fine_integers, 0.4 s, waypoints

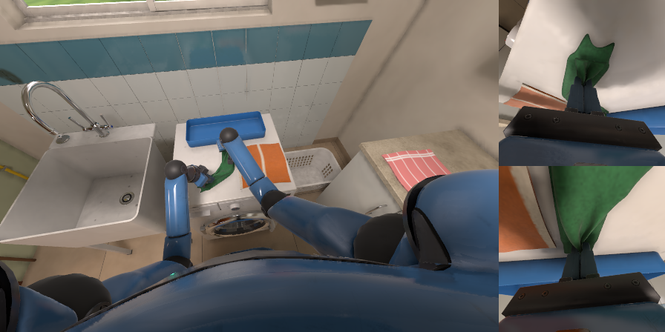R 672 12 881, 47 10 -88, -20 98 0, 6. L 500 106 880, 27 -37 -89, 81 59 0, 5. Base. Camera 99 -12 1574, 53 -9 -84, -17 -99 0
67164,1151,88061,-2611,26329,693,616,49984,10584,87956,12232,24085,-3038,517,0,0,0

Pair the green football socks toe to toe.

67136,1243,88086,-2613,26332,691,4706,49952,10614,87892,12243,24087,-3044,4827,18,-3,-1
